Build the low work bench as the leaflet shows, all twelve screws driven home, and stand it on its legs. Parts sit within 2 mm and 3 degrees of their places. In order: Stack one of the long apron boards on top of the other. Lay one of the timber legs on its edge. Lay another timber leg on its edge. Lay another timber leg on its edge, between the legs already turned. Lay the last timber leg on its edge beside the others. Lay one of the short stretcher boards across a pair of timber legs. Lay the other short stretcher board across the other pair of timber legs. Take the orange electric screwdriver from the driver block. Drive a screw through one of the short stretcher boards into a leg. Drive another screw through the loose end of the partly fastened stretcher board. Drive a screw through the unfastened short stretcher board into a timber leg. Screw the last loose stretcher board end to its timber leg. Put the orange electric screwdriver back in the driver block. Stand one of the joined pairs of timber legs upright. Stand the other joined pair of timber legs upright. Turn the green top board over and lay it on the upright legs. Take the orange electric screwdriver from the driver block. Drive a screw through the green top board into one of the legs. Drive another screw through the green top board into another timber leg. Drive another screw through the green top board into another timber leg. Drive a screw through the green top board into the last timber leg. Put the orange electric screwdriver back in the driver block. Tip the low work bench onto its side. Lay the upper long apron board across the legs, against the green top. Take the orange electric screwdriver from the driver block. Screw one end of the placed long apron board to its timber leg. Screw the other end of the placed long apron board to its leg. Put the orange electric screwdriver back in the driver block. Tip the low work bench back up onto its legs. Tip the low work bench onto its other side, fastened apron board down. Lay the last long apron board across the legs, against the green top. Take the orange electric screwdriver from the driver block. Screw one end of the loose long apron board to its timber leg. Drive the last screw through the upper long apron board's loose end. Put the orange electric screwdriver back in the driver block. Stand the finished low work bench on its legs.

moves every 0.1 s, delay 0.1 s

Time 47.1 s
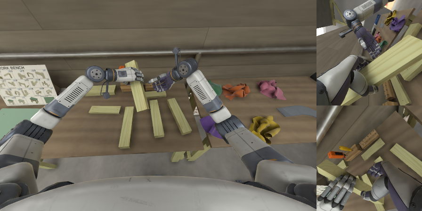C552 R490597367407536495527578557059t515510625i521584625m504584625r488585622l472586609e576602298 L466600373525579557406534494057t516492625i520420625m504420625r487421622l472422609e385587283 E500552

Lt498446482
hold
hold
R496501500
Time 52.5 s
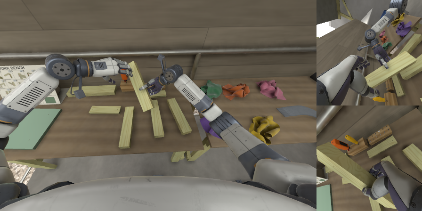C552 R477607367411542482518569570032t514520625i521568626m504567625r487566622l472564609e571600301 L453579353518582554409535477082t515502625i521405626m504405626r488404622l472404606e369573268 E500552

R530511502515479497500i499474491m501487495l500497500 L479522486485477498500
R529510503515479497500t502544482i499475491r501495499 L480523486485477498500
R530510502515479497500t501540485i498479493m501489496r501496499 L480522487485477498500
R530510502515479497500t500533490i498483495m501491497r501497499 L480522487485477498500
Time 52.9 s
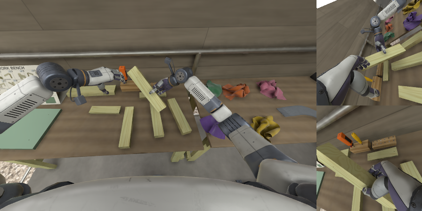C552 R490612367421551467498553585032t514521625i522567626m504567625r487566622l472564610e580599299 L444587347506591540423530444082t515502624i521405626m504405626r488404622l472404606e364569260 E500552

R529511502515479497500t499525493i499487496m500493498 L479520486485477498500
R529511502515478496500t498521495i500489497m500494498r500498500 L478520485485477498500
R528512501515478496500t498518496i500490498m500495498r500499500 L478521486485477498500
R527511500515478497500t498517496l500498500 L479521487486479498500
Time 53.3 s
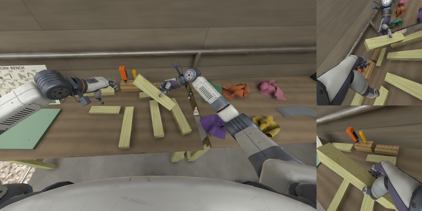C552 R502617367435562457474535590033t514520625i521568626m503567625r488566622l472564610e585598297 L435596341499598521446517418082t515502624i521405626m504405626r488404622l472404606e362566255 E500552

R527511500514479497500t500525494i500486496m501493498r500497499 L481519489488481498500
R528510500514479497500t502534489i499481494m501491497r500496499 L485516490490485499500
R528509500515479497500t502538487i499480493m501490496 L489511493493489499500
R528509500515479497500t503538487i499480493 L494506496496494500500
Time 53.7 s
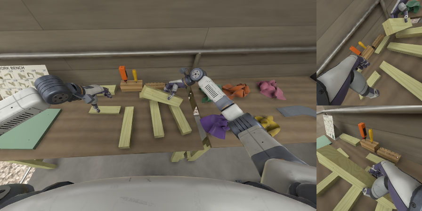C552 R514623367452574453449519584032t513520625i521568626m504567625r487566622l472564610e588596297 L428604336499600503470503404082t515502624i521405626m504405626r488404622l472404606e361565252 E500552

R527509499515479496500
R527509500514479496500
R528508501514479496500t502535489i499481494m500491497 L500500500
R528509501514478497500t502533490i500482494
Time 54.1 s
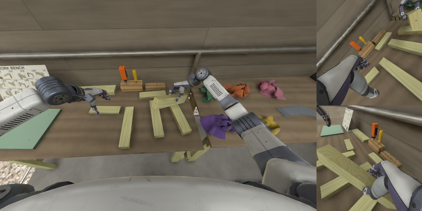C552 R525627366469586459427506568032t514520625i521567626m504567625r487566622l472564610e590594297 L426606335499600500476499403082t515502624i521405626m504405626r488404622l472404606e361565252 E500552

R529510500515478497500t502531491i500483495m500492497r500497499l500498499
R530510499515479497500t502529492i500485496m501493498
R530509498514479496500t502527493r500498500
R529509498514479496500t501526493i499486496
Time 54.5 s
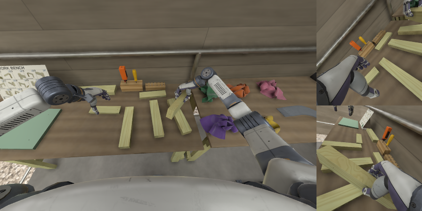C552 R538632367484594471410498544032t514520625i522568626m504567625r487566622l472564609e593593297 L426606335499600500476499403082t515502624i521405626m504405626r488404622l472404606e361565252 E500552

R527509498514479497500t501525494m500494498
R527511498514479497500
R526512498513480497500t501528492i499485495m500493497r501497499
R523516498511483497500t501529492i499484495
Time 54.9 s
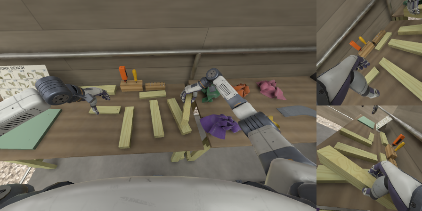C552 R550637367495599487401497515033t514520625i521568626m504567625r487566622l472564609e596592295 L426606335499600500476499403082t515502624i521405626m504405626r488404622l472404606e361565252 E500552

R518520499509488498500t502531491i499483495m501492497
R512523499506492498500t502536488i499481494m501491497e502502498
R506523499t503537488i499480494l500498500
R503520499501498499500
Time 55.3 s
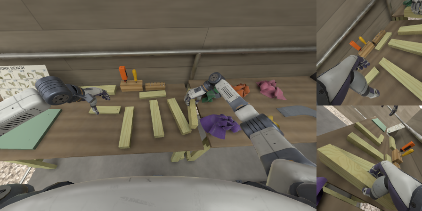C552 R558645367499600500400499496032t515520625i521568626m504567625r488565622l471563609e598593294 L426606335499600500476499403082t515502624i521405626m504405626r488404622l472404606e361565252 E500552

R501515499t502536488i500480493r500497499
R501509500t502534490i500481494
R500503500500500500500t501531491i500483495m500492497
Rt501529491i499484495r500498500
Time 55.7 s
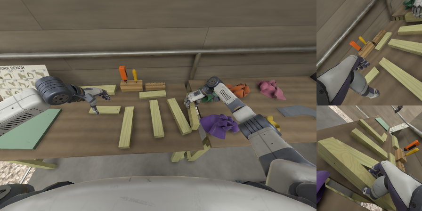C552 R559652366500600501400500494032t515520625i521567626m504567625r488565622l471563609e596594294 L426606335499600500476499403082t515502624i521405626m504405626r488404622l472404606e361565252 E500552

Rt500525493i500487496m500494498r500499500
Rt500523494l501499500
Rt500526493i500485496r500498500
Rt501530492i499484495m500493498
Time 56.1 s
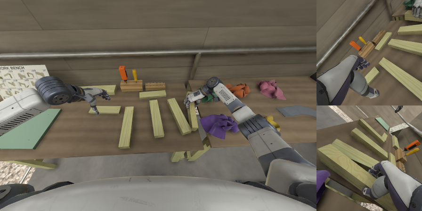C552 R559652367500600501400500494033t515520625i522568626m504567625r488565622l471563609e596594294 L426606335499600500476499403082t515502624i521405626m504405626r488404622l472404606e361565252 E500552

Rt501533490i499482494m500492497r500497499
R500497499r500496499l500498499
hold
R500498500r500497499
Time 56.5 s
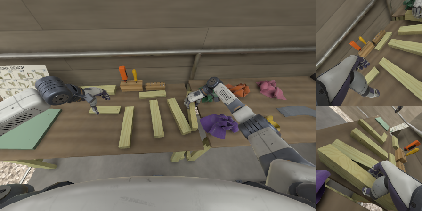C552 R559652366500600501400500494032t515520625i522568626m504566625r487565622l472563609e596594294 L426606335499600500476499403082t515502624i521405626m504405626r488404622l472404606e361565252 E500552

Rt501534489i499481494l501499500
hold
R499499500t501533490
R498502500497497500500i499482494
R497506500494494500500
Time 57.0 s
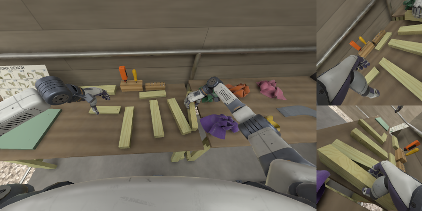C552 R559652367500600501400500494032t515520625i522568626m504566625r487565622l472563609e596594294 L426606335499600500476499403082t515502624i521405626m504405626r488404622l472404606e361565252 E500552

R496509500493492501500t501532491
R496511499494493500500
R497508499497496500500t501531491i499483495m500493498r501498500
R499504499t501530491
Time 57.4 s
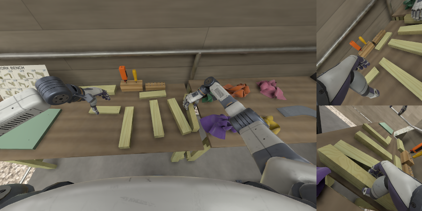C552 R557656366500600492401498484032t515520625i521568626m504566625r487565622l472563609e588592300 L426606335499600500476499403082t515502624i521405626m504405626r488404622l472404606e361565251 E500552

hold
Rr500497499
R500502500499500500500t501531491
hold
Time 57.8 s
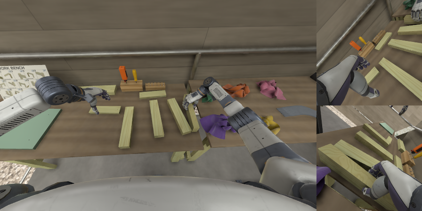C552 R557656366500600492401498484032t515520625i521568626m504567625r488565622l472563609e587592301 L426606335499600500476499403082t515502624i521405626m504405626r488404622l472404606e361565252 E500552

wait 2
Rt500516497i500491498m500496499r500499500l500499500
Rt499500500i500499500m500499500r500499500l500500501
Rt500498500i500502500m500502500r500502500l500502500 L500500500
Rt500496500i500504500m500504500r500505500l500503500
Rt500493499i500511499m500511500r500514499l500514500
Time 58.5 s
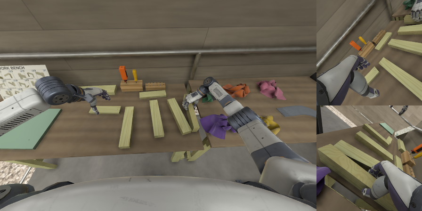C552 R557656366500600492401498484036t515517625i521569626m504567625r488566622l472564610e586591301 L426606335499600500476499403082t515502624i521405626m504405626r488404622l472404606e361565252 E500552

Rt500490499i500514499m500514500r500516499l500516500
Rt500495500i500509500l500514499
Rt500499500r500505500l501509499
Rt500502500
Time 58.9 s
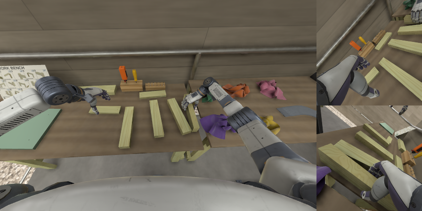C552 R557657366500600492401498484058t515509624i521582625m504581625r487582621l472580610e586592301 L426606335499600500476499403082t515502624i521405626m504405626r488404622l472404606e361565252 E500552

Rt500502500
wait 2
R500498500
R500495500
R500489500
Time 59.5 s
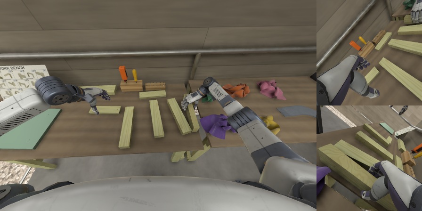C552 R557657366500600492401498484056t515511624i521583626m504583625r487583622l472585609e586592301 L426606335499600500476499403082t515502624i521405626m504405626r488404622l472404606e361565252 E500552

R500483500
R500475500
R500467499
R500462500
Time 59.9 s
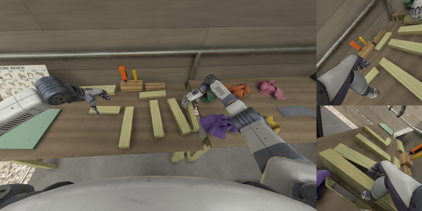C552 R557652366500600492401498484056t515511624i521583626m504583625r487583622l472585609e589591300 L426606335499600500476499403082t515502624i521405626m504405626r488404622l472404606e361565252 E500552

R501463501
R501469501
R500479500
R500488499
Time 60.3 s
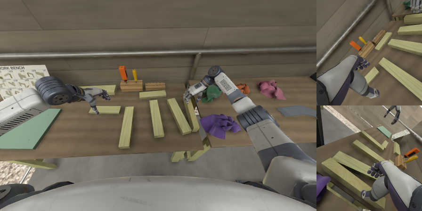C552 R557636366500600492401498484056t515511624i521583626m504583625r487583622l472585609e594587300 L426606335499600500476499403082t515502624i521405626m504405626r488404622l472404606e361565252 E500552

R500494500
hold
hold
hold
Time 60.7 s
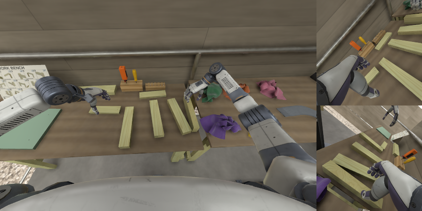C552 R557632366500600492401498484056t515511624i521583626m504583625r487583622l472585609e594586300 L426606335499600500476499403082t515502624i521405626m504405626r488404622l472404606e361565252 E500552

hold
hold
R500501500
R500502500
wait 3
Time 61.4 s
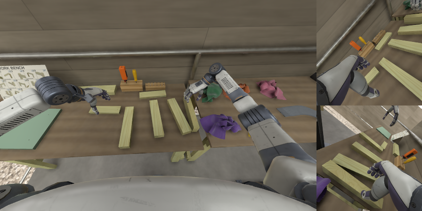C552 R557633366500600492401498484056t515511624i521583626m504583625r487583622l472585609e594586300 L426606335499600500476499403082t515502624i521405626m504405626r488404622l472404606e361565252 E500552

R499500500498502500500t500498500i500502500m500502500r500502500l500502500 L505502501500502500500r500501500
R498499499496505499500 L511506504500505500500t500492501i500504501m500502500
R496499499492509498500r500501500e499496503 L521511508500510500500t500499500i501500500m500500499
R495499499489512498500 L529515511500514500500t500489501i500505501m500503500
R494499499486515498500 L537519513500518500500t500502500i500497500m499500500
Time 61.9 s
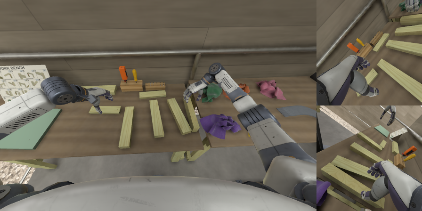C552 R556632366500599486400499491060t515510624i521584626m504584625r487585622l472587609e594586301 L430608336499600500469499405076t515498625i521407626m504406625r488405622l472404606e363569255 E500552

R493498498484518497500 L542522514500521500500t500504499i500499499m499500500
R493497498483519497500 L544524515500522500500t500506499m500499500
R493498498483519497500 L544524515500522500500
R493498498482519497500 L546524515501522499500
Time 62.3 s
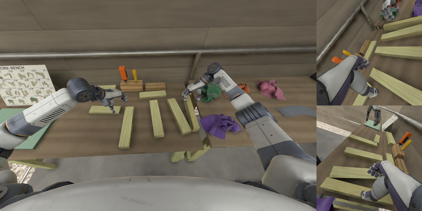C552 R553631364498594465401503514060t515509624i521584626m504584625r487585622l472587609e591585303 L446616341499600500444499417079t515500625i521406625m503406625r488405622l472404606e371581267 E500552

R493499498483519497500 L547523514501522499500
R493498497483519497500 L547524514500522500500e533516532
R494499497483520497500 L547524514500522500500
R494498496482520497500 L546523515501522500500
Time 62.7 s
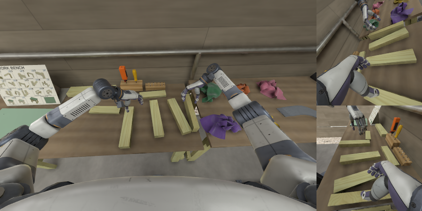C552 R550630363490583445408514538060t515509624i521584626m504584625r487585622l472587609e589585304 L465626347499600500421499439079t515500624i521406625m504406625r488405622l472404606e384589280 E500552

R494499496483519497500 L545523515501522500500
R494499496483519496500 L542526515500521500500
R495499496483519496500 L539530514500519499500
R495499496482519497500 L532530511501515499500
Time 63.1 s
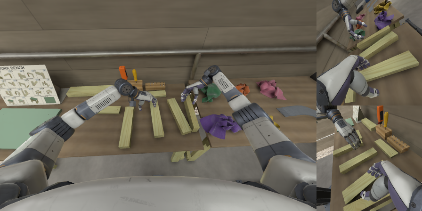C552 R547629361476568431423529556060t515509624i521584626m504584625r487585622l472587609e590587302 L484636353499600500406499466079t515500624i521406625m504406625r488405622l472404606e401594293 E500552

R494499497483519498500 L524528507501511500500
R493498496483519497500 L513522504501506500500
R494498495483519497500e511504491 L505517501
R495497495483519497500e512504490 L500509500
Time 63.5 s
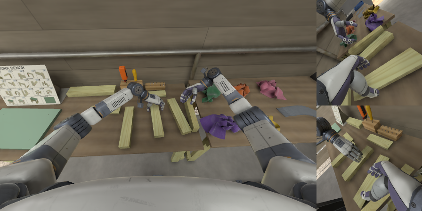C552 R544628360459552425441548565060t515509624i521584626m504584625r487585622l472587609e591589300 L494647357499600501402499482079t515500624i521406625m504406625r488405622l472404606e413598297 E500552

R495498495482520497500 L500503500500500500500
R494498495482520497500 L500500500
R494498495482519497500
R494499494483519497500
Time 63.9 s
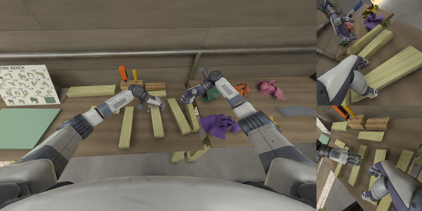C552 R541626358440536428462566565060t515509624i521584626m504584625r487585622l472587609e596592296 L494650357499600501402500483079t515500624i521406625m504406625r488405622l472404606e414599297 E500552

R494498494483519497500
R494498494483519497500
R494497494482519497500
R493497494482520497500
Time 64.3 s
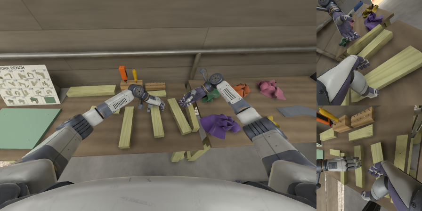C552 R538625356424523439481582554060t515509624i521584626m504584625r487585622l472587609e600594290 L494650357499600501402500482079t515500624i521406625m504406625r488405622l472404606e414599297 E500552

R494497493482519497500
R494497493483519497500
R494497493483519497500
R494498494484517497500
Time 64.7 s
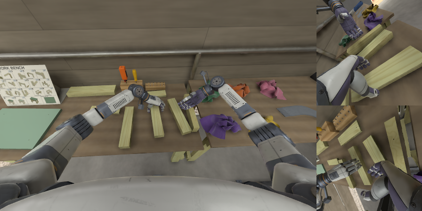C552 R535624355412514455495592538060t515509624i521584626m504584625r487585622l472587609e605596285 L494650357499600501402500482079t515500624i521406625m504406625r488405622l472404606e414599297 E500552

R495499495486515497500
R495499497490511498500
R497499498494507499500
R499499499497503500500
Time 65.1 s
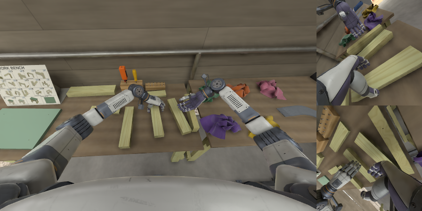C552 R533623353404511475507598516060t515509624i521584626m504584625r487585622l472587609e608596281 L494650357499600501402500482079t515500624i521406625m504406625r488405622l472404606e414599297 E500552

hold
hold
hold
L500503500
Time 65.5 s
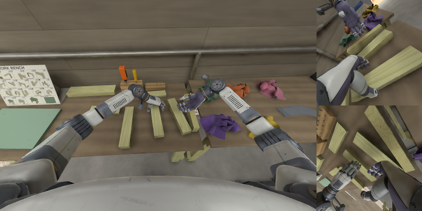C552 R532623353403510478507599514060t515509624i521584626m504584625r487585622l472587609e608596281 L494650357499600501402500482079t515500624i521406625m504406625r488405622l472404606e414599297 E500552

L500508501
L501515501
L501520501
L501523500
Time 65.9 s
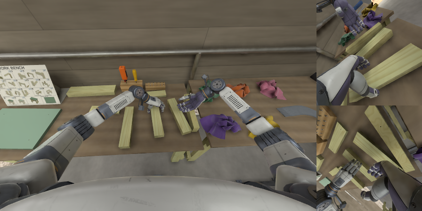C552 R532623353403510478507599514060t515509624i521584626m504584625r487585622l472587609e608596281 L494654357499600501402500482079t515500624i521406625m504406625r488405622l472404606e415599297 E500552

L500522500
L500518500
L501512501
hold
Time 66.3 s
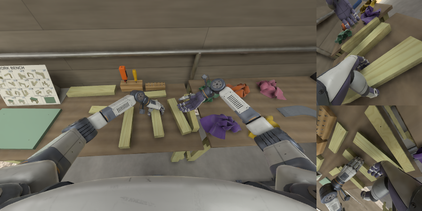C552 R532623353403510478507599514060t515509624i521584626m504584625r487585622l472587609e608596281 L495662357499600501402500482079t515500624i521406625m504406625r488405622l472404606e417602295 E500552

hold
L500500500
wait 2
Lt500496500i500506500m500505500r500505500l500501501
hold
Lt500496500i500506500m500505500r500505500l500503501
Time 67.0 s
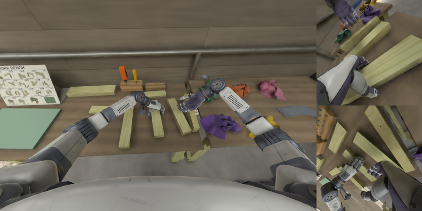C552 R532623353403510477507599514060t515509624i521584626m504584625r487585622l472587609e608596281 L495663358499600501402500482079t515500624i521406625m504406625r488405622l472404606e418603295 E500552

Lt500496500i500506500m500505500r500505500l500505502
Lt500496500i500506500m500505500r500505500l500506501
Lt500496500i500506500m500505500r500505500l499505501
Lt500501500i500506500m500505500r500505500l499504500
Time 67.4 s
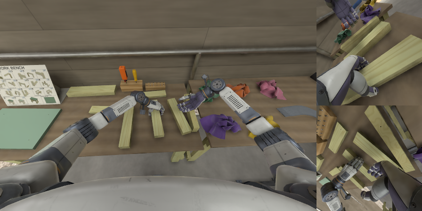C552 R532623353403510477507599514060t515509624i521584626m504584625r487585622l472587609e608596281 L495663358499600501402500482065t515495624i521416625m504414625r488413622l473411609e418603295 E500552

Li500501500m500505500r500505500l500504500
Lm500505500r500505500l500504500
Lt500498500i500501500m500500499r500506500l500506500
Lt501477499i500511499m500504499r500502500
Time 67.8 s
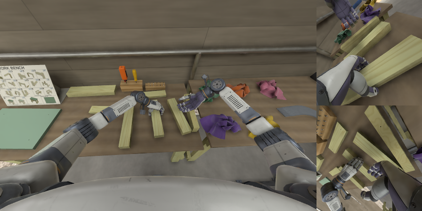C552 R532623353403510477507599514060t515509624i521584626m504584625r487585622l472587609e608596281 L495663358499600501402500482062t515496624i521418625m504419626r488419622l473417609e418603295 E500552

R499500500 Lt503457492i499521497m500509498r500504499
Lt505445484i499527494m500515497r500508499l500502500
L500499500i499527494l500503500
L501496500t504446482i500530492m501517496l500504500
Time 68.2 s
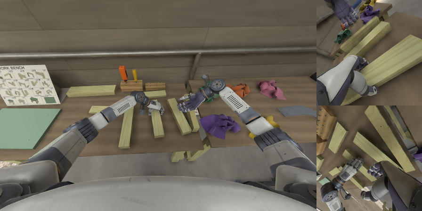C552 R532623353403510478507599514060t515509624i521584626m504584625r487585622l472587609e608597281 L495663358499600501402499483058t515493625i521420625m504420625r488420622l472420609e418603295 E500552

L501492500r501509499
L500482500i500531492l501504500
L498473499t501446482i499531492
R495500499 L499462499
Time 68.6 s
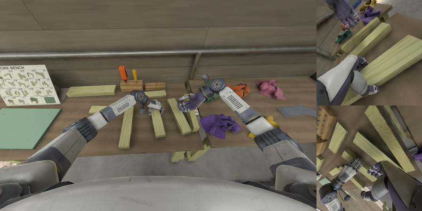C552 R532623353403510477507599514060t515509624i521584626m504584625r487585622l472587609e608597281 L495660357499600501402499483057t518492625i521420625m504420625r488421622l473422609e417602295 E500552

R489501498e499499502 L498456498500500500500e486483507
R480503496 L497450498502499499500
R474504495 L494451496504498498500
R467504491 L494453494506497496500
